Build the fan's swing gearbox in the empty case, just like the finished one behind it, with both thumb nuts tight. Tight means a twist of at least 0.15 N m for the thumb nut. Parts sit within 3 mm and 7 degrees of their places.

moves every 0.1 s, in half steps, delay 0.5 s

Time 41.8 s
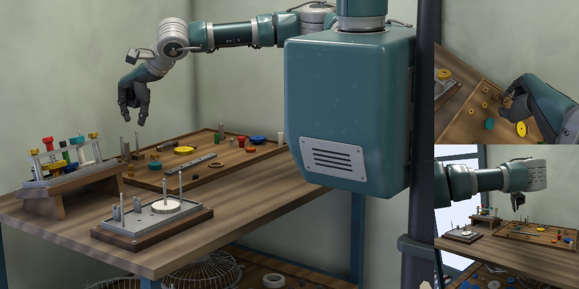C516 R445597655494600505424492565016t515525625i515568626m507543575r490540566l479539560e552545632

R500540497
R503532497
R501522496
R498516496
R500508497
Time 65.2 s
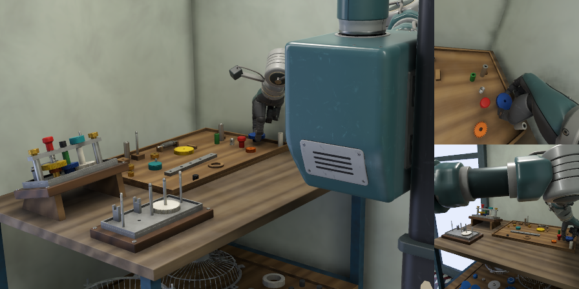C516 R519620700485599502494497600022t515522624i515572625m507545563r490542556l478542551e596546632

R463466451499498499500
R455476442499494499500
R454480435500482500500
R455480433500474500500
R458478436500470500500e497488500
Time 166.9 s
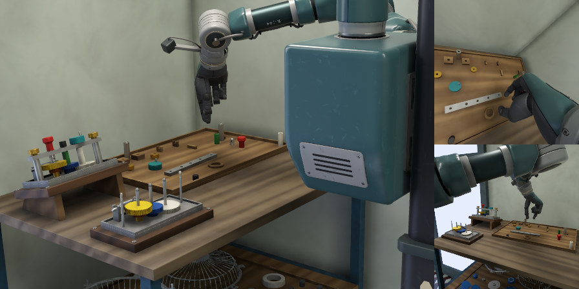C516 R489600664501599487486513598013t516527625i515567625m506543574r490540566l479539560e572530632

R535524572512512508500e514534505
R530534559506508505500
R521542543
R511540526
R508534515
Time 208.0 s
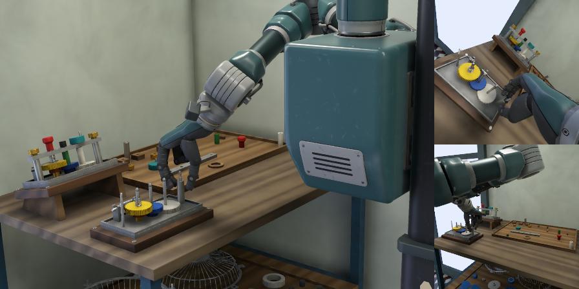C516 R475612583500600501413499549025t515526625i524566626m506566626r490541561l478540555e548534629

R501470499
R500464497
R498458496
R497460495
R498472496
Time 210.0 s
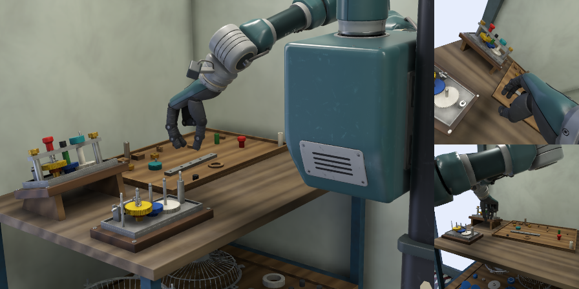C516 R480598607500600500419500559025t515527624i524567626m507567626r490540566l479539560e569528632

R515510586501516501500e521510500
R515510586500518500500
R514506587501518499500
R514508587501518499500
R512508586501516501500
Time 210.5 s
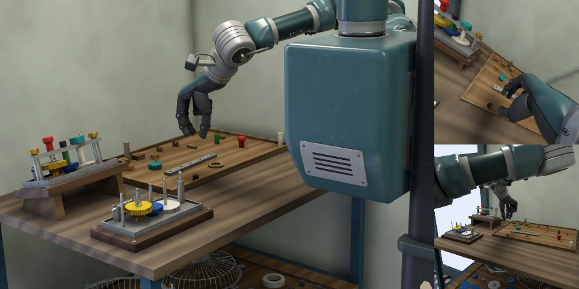C516 R483599631500600500430500571025t515527624i524567626m507567626r490540566l479539560e579532633

R512506583501516501500
R511506582501518501500
R508508579501518501500
R506508580501518499500e475502502
R508508585501516499500
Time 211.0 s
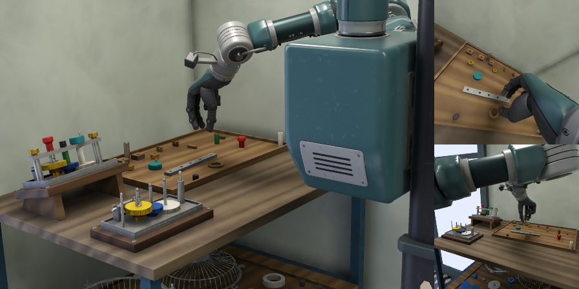C516 R487602656501600500442500582025t515527624i524567626m507567626r490540566l479539560e583535633

R509506586501516501500
R512510583501516501500
R513520570
R511530557
R511534542
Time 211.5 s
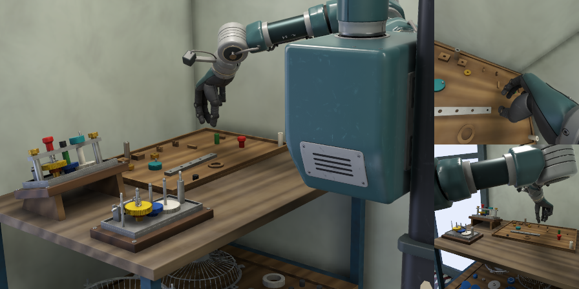C516 R489605679501600500456500590025t515527624i524567626m507567626r490540566l479539560e579537634

R509534526
R505528515
R502520510
R500508503
R500502500
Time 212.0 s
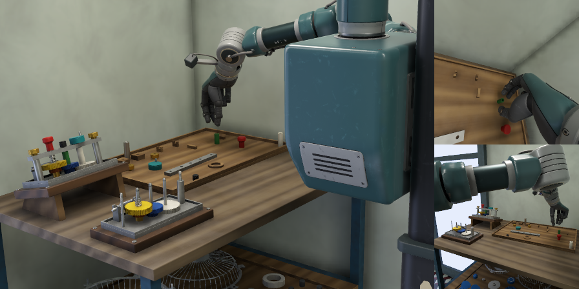C516 R492610699500600500464500593025t515527624i524567626m507567626r490540566l479539560e572542635

R500498497
hold
hold
hold
hold
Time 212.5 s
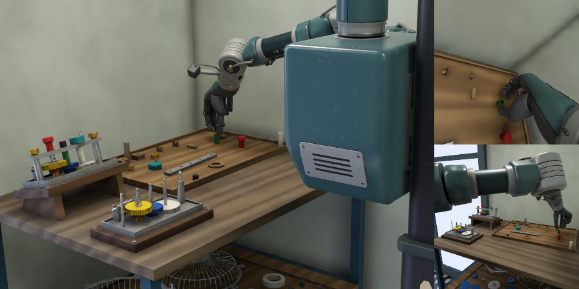C516 R493616703500600500464500593025t515527624i524567626m507567626r490540566l479539560e570546635

hold
R501496496
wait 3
R501500496
R500504497
R500508497
R500510497
R500510497
R500510497
R501508499
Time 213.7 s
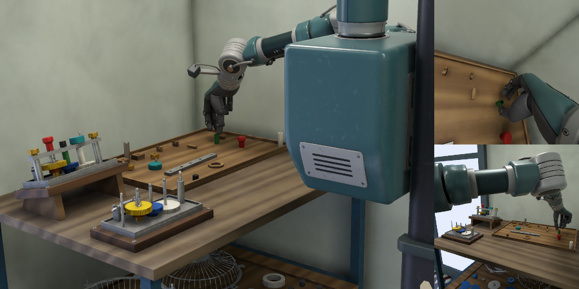C516 R493616703500600500464500593025t515527624i524567626m507567626r490540566l479539560e570546635

R501506499
R501504499
R501502499
hold
R501500496
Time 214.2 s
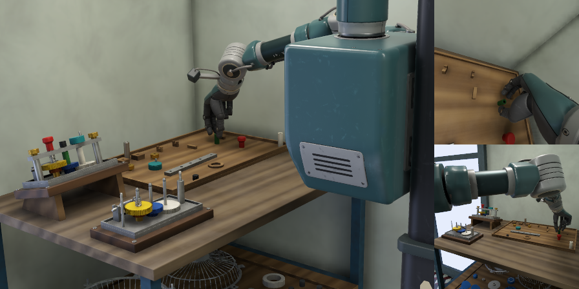C516 R493619703500600500464500593025t515527624i524567626m507567626r490540566l479539560e569547635

hold
hold
R501498496t500502500i500496500m500497500
R501498493t500505500i500494500m500494500
Rt500505500i500494500
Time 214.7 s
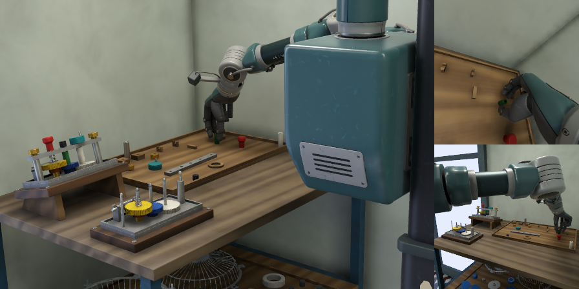C516 R493621704500600500464500593025t515527624i524567626m507567626r490540566l479539560e568548635

Rt500505500i499493500m500494500
Rt500505500i499493500m500494500
Rt500505500i500493500m500494500
Rt500505500i500493500m500494500
Rt500502499i500497499m500498499
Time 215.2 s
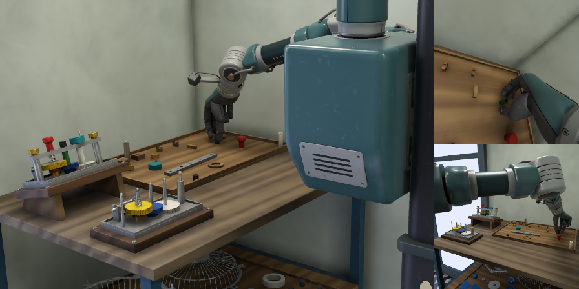C516 R493621703500600500464500593018t515530625i524563626m507563626r490540566l479539560e569548635

Rt500505498i499498498m499498498r500500498l500500498
Rr500500497
Rl500500497
Rm500498499r500500497
hold
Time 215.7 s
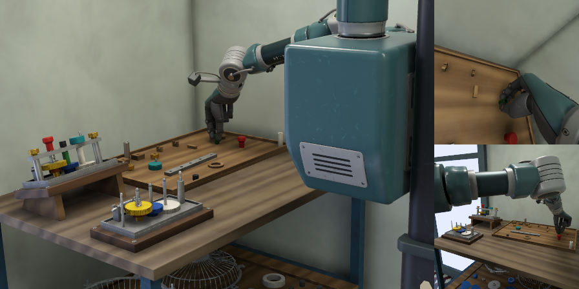C516 R493621703500600500464500593006t515535625i524555627m507556626r490540566l479539560e569548635

Rr500501498l500501498
R500496497
R500488494
R500478494
R501468493
R501460493e503480500
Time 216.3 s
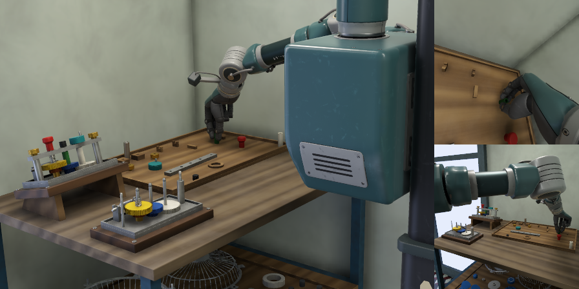C516 R493621703500600500464500593005t515536624i524555625m506556625r490540562l479539557e569548635

R501448493
R498444487
R496452465500498500500
R492460442500494500500
R488476420500488500500
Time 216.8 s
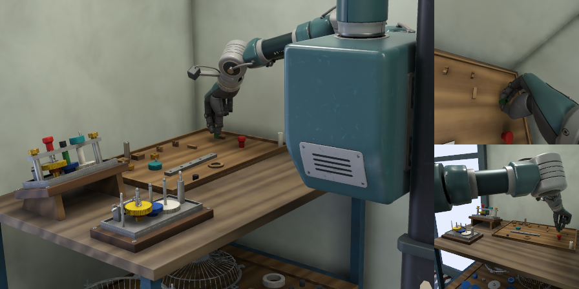C516 R493616703500600500464500593005t515536624i524555625m506556625r490541561l478540555e570546635

R485488409500486500500
R484490406499486499500
R485488409499486499500e515486495
R485488409499486499500
R485488412500486500500
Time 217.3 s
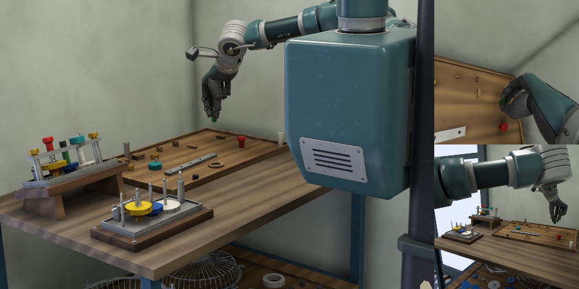C516 R492604694500600501461499592005t515536624i524555625m506556625r490541561l478540555e575539634

R486486413500488500500
R488488411499488499500
R488488411499486499500
R489486413500486500500
R490486411500486500500e496486496
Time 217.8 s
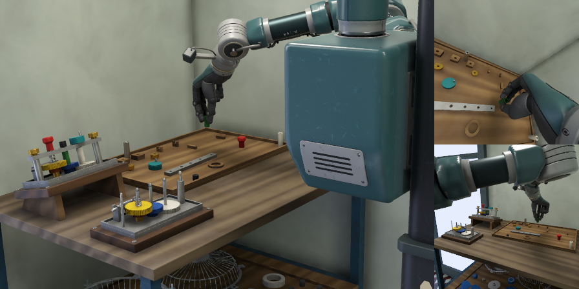C516 R487601670500600501449499586005t515536624i524555625m506556625r490541561l478540555e581536633

R489486410499486499500
R487488406499486499500
R487490403499486501500
R489490404500486500500
R486488407499486499500e466478496
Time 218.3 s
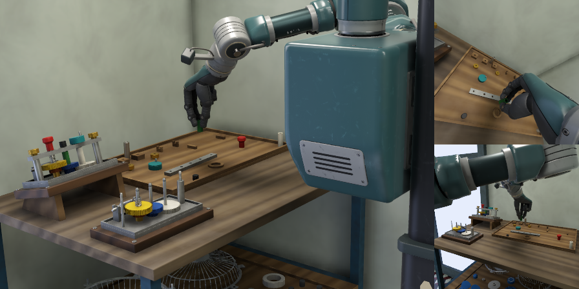C516 R484598646500600501439499579005t515536624i524555625m506556625r490541561l479540555e581534633

R483488408499486499500
R479492406500486500500
R477496408500486500500
R475496411500486500500e441480485
R473496412500486500500
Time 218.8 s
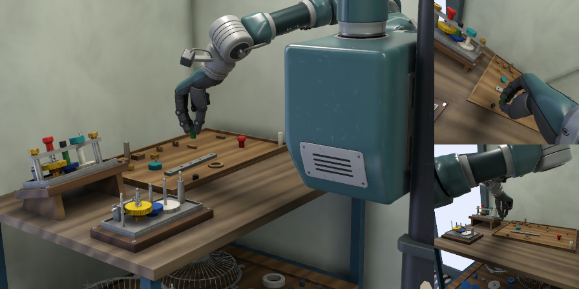C516 R481595621500600501429499570005t515536624i524555625m506556625r490541561l478540555e576530632

R472494411500486500500
R475498414499488499500
R477502418497488500500
R476504428
R476508436e439492470
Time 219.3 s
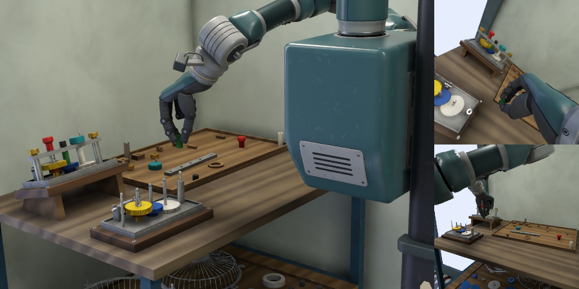C516 R474594597500600501420499560005t515536624i524555625m506556625r490541561l478540555e561524629

R478516446
R480520456t499504499
R485518468
R489514479
R495508488
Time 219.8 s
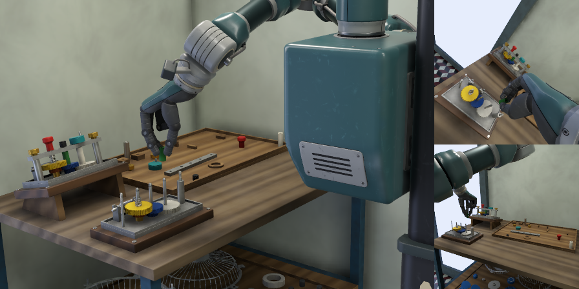C516 R467594576500600500415500553005t515536624i524555625m506556625r490541561l478540555e543521623

hold
hold
hold
hold
R500500497
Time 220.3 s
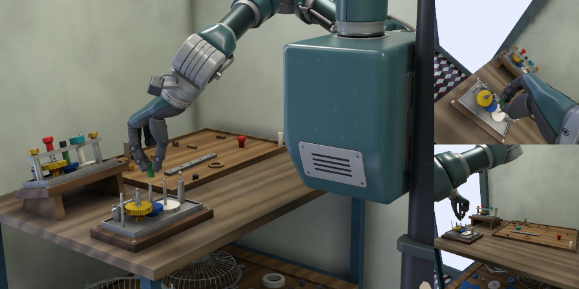C516 R463598567500600500415500553005t515536624i524555625m506556625r490541561l478540555e531522617

R499502499
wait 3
R500500497503500500500
R500500497507500498500
R497502497508500497500
R496504496507500495500
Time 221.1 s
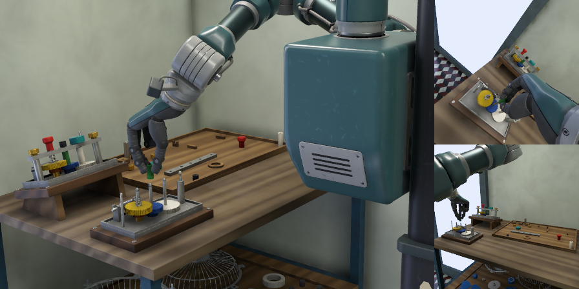C516 R463599567500600500415500553005t515536624i524555625m506556625r490541561l478540555e531522617

R497506497505500497500
R501506499
R501506499
R501506499
R500506497
R500506497
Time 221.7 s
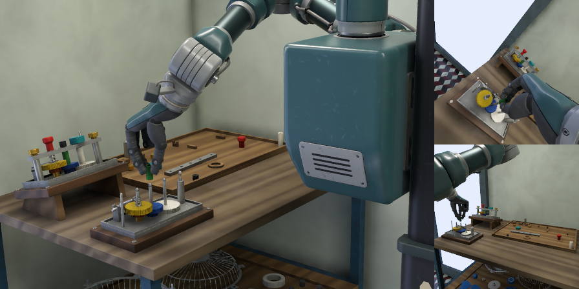C516 R462599567502600505415500553005t515536624i524555625m506556625r490541561l478540555e528521615

R498506496
R501508496
R500500497
hold
hold
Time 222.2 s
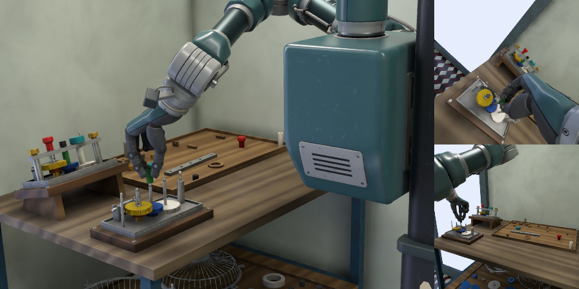C516 R462601568503600506415499553005t515536624i524555625m506556625r490541561l479540555e527522615

hold
hold
hold
hold
R501496496
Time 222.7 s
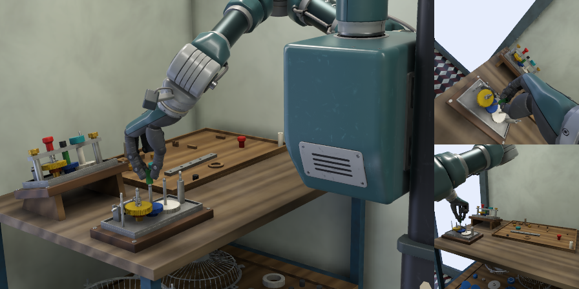C516 R462602568503600506415499553005t514536624i524555625m506556625r490541561l478540555e527522615

R500492494t502504499
R501492493
R504494493
hold
hold
hold
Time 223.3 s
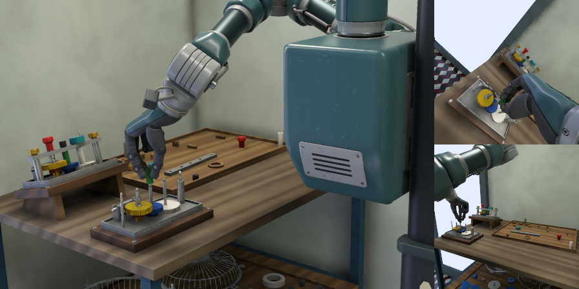C516 R462601567503600506415499553005t514536624i524555625m506556625r490541561l479540555e527522615

hold
R500502497
R500504497
R500506497
R501506496
R503504497
R503504497
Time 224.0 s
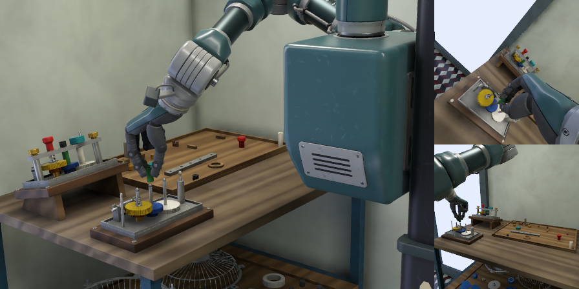C516 R462600567503600506415499553005t515536624i524555625m506556625r490541561l478540555e527521614

R500504497
R500504497
R500504497t499504499
R500504497
R500504497
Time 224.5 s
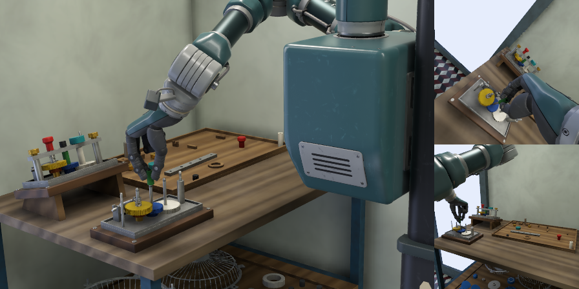C516 R463602567503600506415499553005t515536624i524555625m506556625r490541561l478540555e527522614

R501504499
R501504499
hold
hold
R500500497
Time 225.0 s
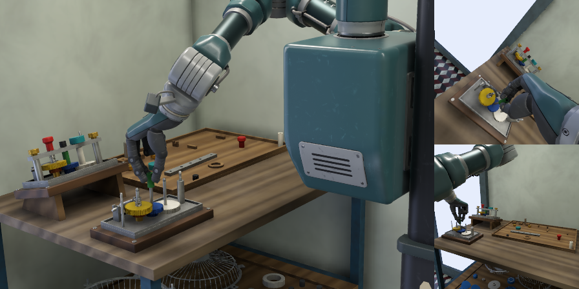C516 R463603567503600506415499553005t515536624i524555625m506556625r490541561l479540555e526523614

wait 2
R500502497
R500506497
R500508497
R499508499
R500508500
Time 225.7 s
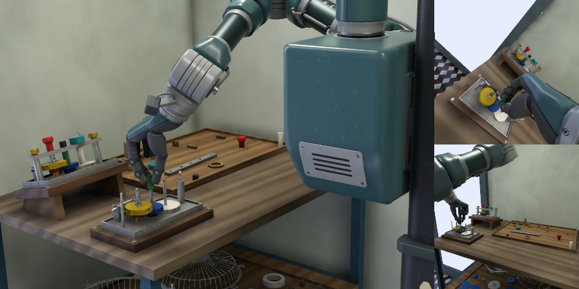C516 R463604567503600506415499553005t514536624i524555625m506556625r490541561l479540555e526524615

R500510500
R500510497
R500508497t501504499
R500508497
R500508497
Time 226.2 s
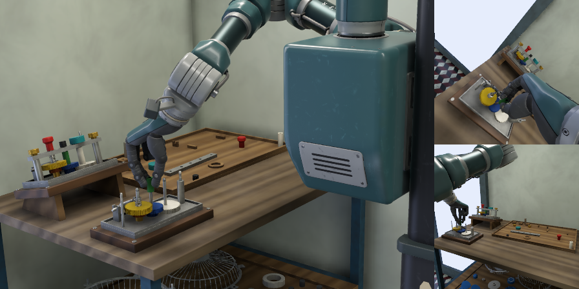C516 R462606567503600506415499553005t514536624i524555625m506556625r490541561l478540555e525525615

R500508497
R501508499
R501508499
R501508499
R501508499
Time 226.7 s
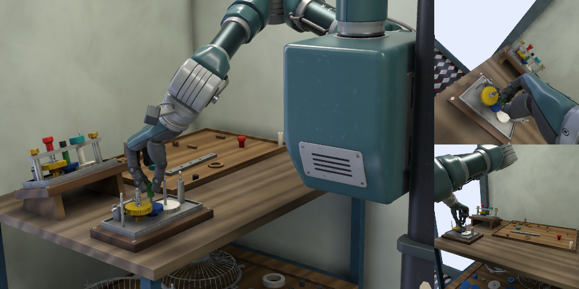C516 R462608567503600506415499553005t515536624i524555625m506556625r490541561l478540555e525526615

R500508497
R500506497
hold
R500500497
hold
